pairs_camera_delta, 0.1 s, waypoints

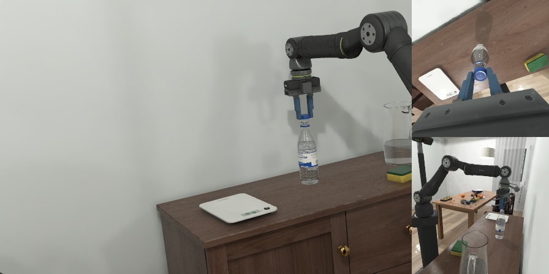R 329 -73 2054, 12 97 21, 96 -16 21, 30. Camera 1421, -12 -97 -20

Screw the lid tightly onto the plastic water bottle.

position x=+0 y=+13 z=+6 grip=-30
